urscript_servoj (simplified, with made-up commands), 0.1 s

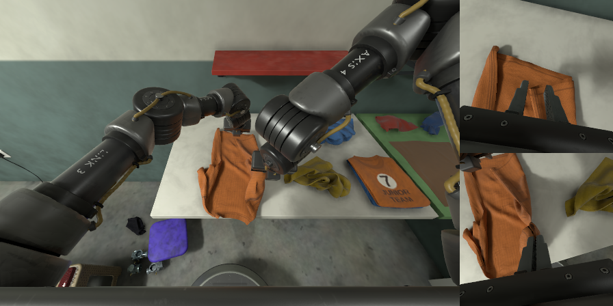R joints 120 5 -117 138 -71 -14 45, 435 -119 964, 43 -5 -90, -11 -99 0, 3. L joints 89 -11 -109 47 -57 -15 -36, 724 -36 870, 54 -4 -84, -8 -100 0, 28. Torso joints 699. Base. Head 0 49. Camera 129 0 1392, 66 0 -75, 0 -100 0
right: servoj([2.1016, 0.0850, -2.0353, 2.4081, -1.2309, -0.2391, 0.7916])
right: rq_move(247)
left: servoj([1.5512, -0.1930, -1.8945, 0.8153, -0.9951, -0.2683, -0.6204])
left: rq_move(189)
set_torso([0.699])
set_base([0.000, 0.000, 0.0000])
set_head([-0.0017, 0.8503])

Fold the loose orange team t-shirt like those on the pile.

right: rq_move(254)
left: servoj([1.5300, -0.1986, -1.9033, 0.8090, -0.9793, -0.2794, -0.6208])
set_base([0.000, 0.000, 0.0001])
